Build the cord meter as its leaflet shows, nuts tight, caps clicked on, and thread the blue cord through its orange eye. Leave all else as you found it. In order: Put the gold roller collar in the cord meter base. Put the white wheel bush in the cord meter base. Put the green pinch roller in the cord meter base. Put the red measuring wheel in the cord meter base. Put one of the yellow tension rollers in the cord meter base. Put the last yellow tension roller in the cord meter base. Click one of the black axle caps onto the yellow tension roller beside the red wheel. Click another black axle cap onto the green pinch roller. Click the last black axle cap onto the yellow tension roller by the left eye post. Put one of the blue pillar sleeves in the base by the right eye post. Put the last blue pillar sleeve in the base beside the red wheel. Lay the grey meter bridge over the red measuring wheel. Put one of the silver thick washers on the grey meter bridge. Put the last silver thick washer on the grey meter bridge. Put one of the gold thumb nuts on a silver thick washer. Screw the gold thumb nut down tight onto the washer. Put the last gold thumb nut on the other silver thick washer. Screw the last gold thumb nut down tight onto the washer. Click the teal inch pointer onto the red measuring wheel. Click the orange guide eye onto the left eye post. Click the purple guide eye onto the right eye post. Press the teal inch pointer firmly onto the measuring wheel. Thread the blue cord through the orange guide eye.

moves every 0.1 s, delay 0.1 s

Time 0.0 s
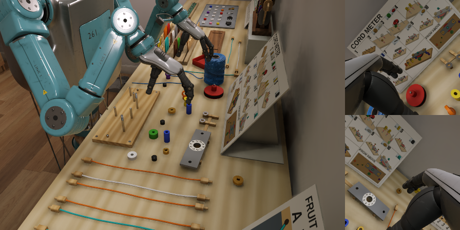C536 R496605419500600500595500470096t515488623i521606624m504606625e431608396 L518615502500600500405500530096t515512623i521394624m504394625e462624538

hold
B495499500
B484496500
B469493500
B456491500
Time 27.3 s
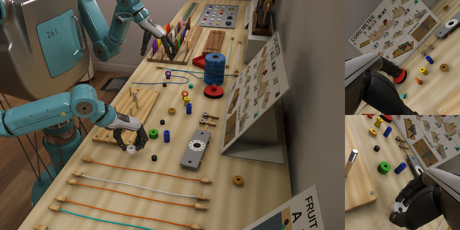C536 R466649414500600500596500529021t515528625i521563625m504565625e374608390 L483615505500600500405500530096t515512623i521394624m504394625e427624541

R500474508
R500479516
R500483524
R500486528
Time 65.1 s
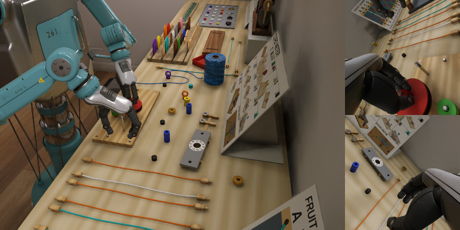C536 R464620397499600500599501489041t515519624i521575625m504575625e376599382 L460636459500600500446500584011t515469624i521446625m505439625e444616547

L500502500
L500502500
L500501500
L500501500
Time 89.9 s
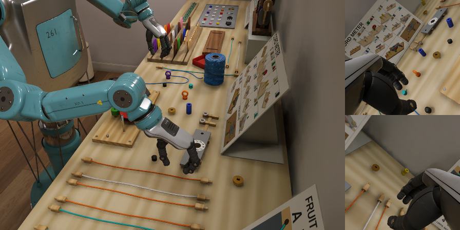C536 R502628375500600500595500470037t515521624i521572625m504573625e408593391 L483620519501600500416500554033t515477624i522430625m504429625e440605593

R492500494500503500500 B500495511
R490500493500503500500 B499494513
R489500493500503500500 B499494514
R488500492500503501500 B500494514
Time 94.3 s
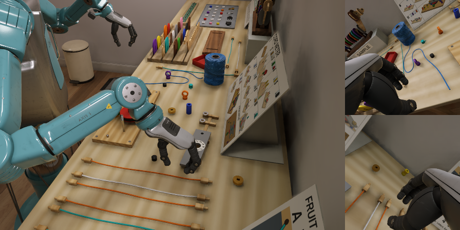C536 R502628375500600500595500470037t515521624i521572625m504573625e416595347 L445620546500600500401500488033t515477624i522430625m504429625e366606576

R490500493500503500500 B499495513
R491500495500503500500 L500501501499500500500 B500495511
R492500495 B500495510
R493500495500502501500 B500496510
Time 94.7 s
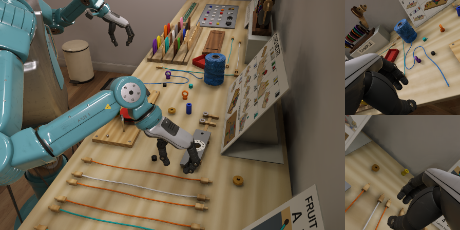C536 R502628375500600500595500470037t515521624i521572625m504573625e416596347 L442620546501600500401501484033t515477624i522430625m504429625e361605573

R493500495500502500500 B500496509
R494500496500502500500 B500497507
R496500496 B499497506
R496500497500501500500 B499498505
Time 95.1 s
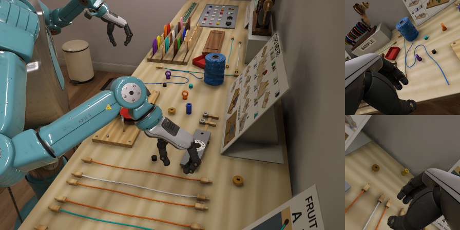C536 R502628375500600500595500470037t515521624i521572625m504573625e417597347 L441620547501600500402500482033t515477624i522430625m504429625e359605571

R496500498 B500498504
B500499503
R499501500 L500500500 B500499502
R499500499
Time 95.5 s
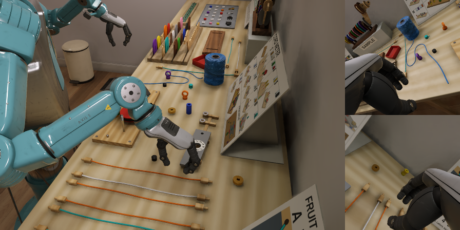C536 R502628375500600500595500470037t515521624i521572625m504573625e417597347 L440620547501600500402500480033t515477624i522430625m504429625e357605570

R500500499500501500500
hold
hold
hold
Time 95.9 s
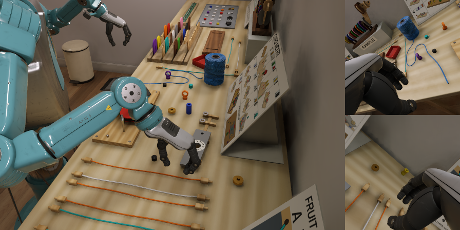C536 R502628374500600500595500469037t515521624i521572625m504573625e417597347 L440620547501600500402500480033t515477624i522430625m504429625e357605570

R505501498
R511502496500501500500
R517504494500502500500
R522505493500502500500
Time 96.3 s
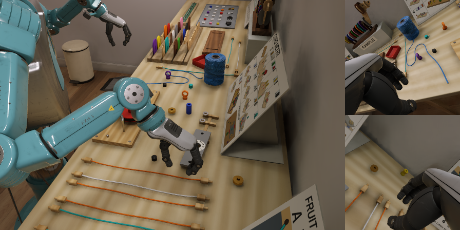C536 R504628374499600500595501469037t515521624i521572625m504573625e419597347 L439620547501600500402500480033t515477624i522430625m504429625e357605570

R526506492500502500500
R528506491500502499500
R529506490500503499500
R529507490
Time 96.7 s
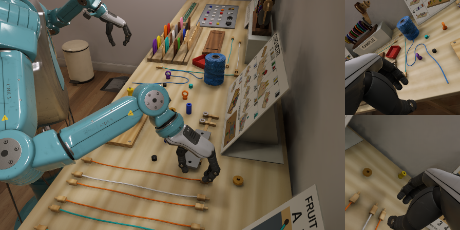C536 R515631371499600500594501466037t515521624i521572625m504573625e427596347 L440620547501600500402500480033t515477624i522430625m504429625e357605570

R530507490500502500500
R530506490500503499500
R529506490499503499500
R529506490499503499500
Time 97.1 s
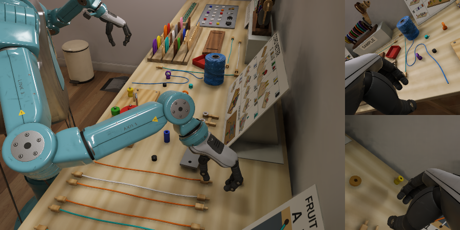C536 R527634366499600500593501462037t515521624i521572625m504573625e437593349 L440620547501600500402500480033t515477624i522430625m504429625e357605570

R529507490
R530507490500502499500
R529508491500503499500
R529508491
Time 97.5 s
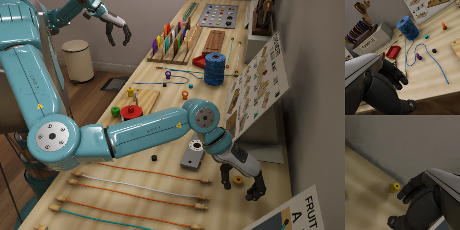C536 R540637362500600500591500459037t515521624i521572625m504573625e447591354 L440620547501600500402500480033t515477624i522430625m504429625e357605570

R528510491500502499500
R527511491
R524512493
R520512495
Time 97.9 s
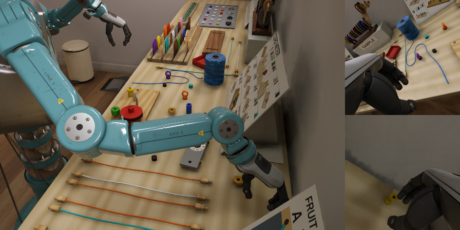C536 R552640358500600500590500456037t515521624i521572625m504573625e457592362 L440620547501600500402500480033t515477624i522430625m504429625e357605570

R514510497
R509507498
R505504499
R502501500
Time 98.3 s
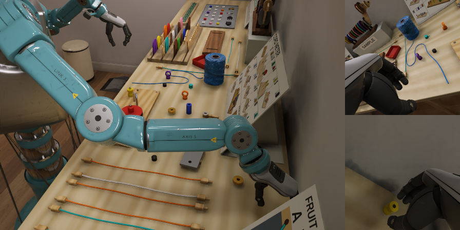C536 R559644356500600500590500456037t515521624i521572625m504573625e464591369 L440620547501600500402500480033t515477624i522430625m504429625e357605570

hold
hold
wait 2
R501501500
R502502499m500499500
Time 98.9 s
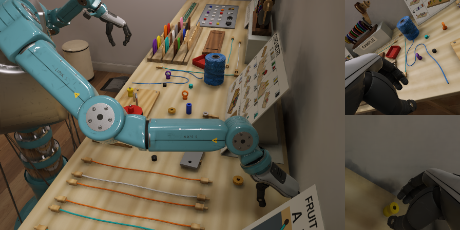C536 R559645356501600500590499456037t515521624i521572625m504573625e464591370 L440620547501600500402500480033t515477624i522430625m504429625e357605570

R503503499m499500500
R503503500t500504500i500497500m500499500
R503503500t500501500i500499500
R503504499t500503500i500498500m500498500
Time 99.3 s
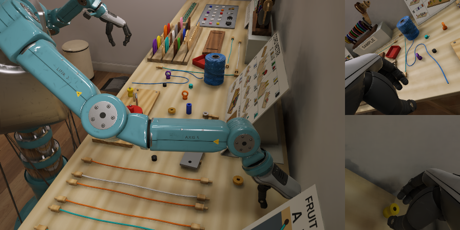C536 R560646356501600500590499456036t515522624i521572625m504573625e466590371 L440620547501600500402500480033t515477624i522430625m504429625e357605570

R503504499t500499500i500501500m500499500
R503504499
R502504499m500501500
R501504500
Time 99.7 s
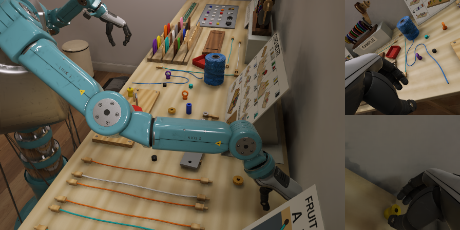C536 R561647356500600500590500456034t515523624i521571625m504571625e467590374 L440620547501600500402500480033t515477624i522430625m504429625e357605570

R500504500
R500504500
R500505500
R500505500
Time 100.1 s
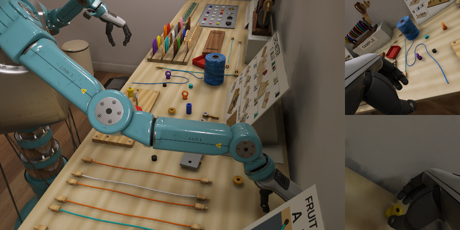C536 R562649356501600500590499456035t515522624i521572625m504572625e468590375 L440620547501600500402500480033t515477624i522430625m504429625e357605570

R501505500
R500505500
R500505500
R500504500
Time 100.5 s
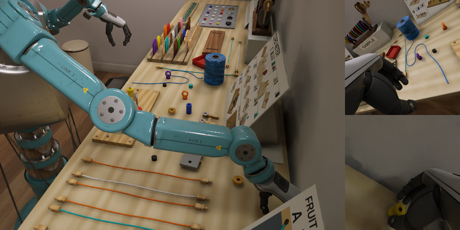C536 R562651356501600500590499456035t515522624i521572625m504572625e469590376 L440620547501600500402500480033t515477624i522430625m504429625e357605570

R500504500
R500504500
R500504500
hold
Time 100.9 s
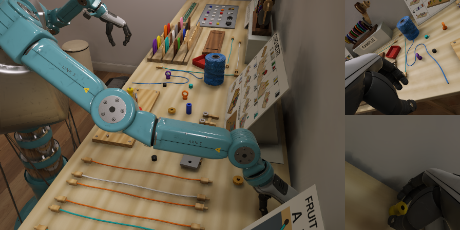C536 R562653356501600500590499456035t515522624i521572625m504572625e469590377 L440620547501600500402500480033t515477624i522430625m504429625e357605570

hold
R500501501
hold
hold
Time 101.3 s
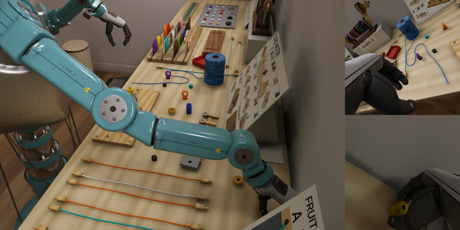C536 R562654356501600500590499456035t515522624i521572625m504572625e469590377 L440620547501600500402500480033t515477624i522430625m504429625e357605570

hold
Rt500505500i500495500m500495500
hold
Ri500495500m500495500
Rt500504500i500495500m500495500
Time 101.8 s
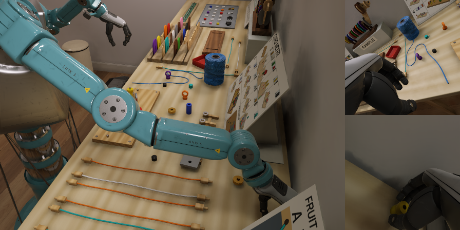C536 R562654356501600500590499456028t515525624i521568625m504568625e469590377 L440620547501600500402500480033t515477624i522430625m504429625e357605570

Rt500504500i500495500m500495500
Rt500504500i500495500m500495500
Rt500504500i500495500m500495500
Rt500499500i500495500m500499500
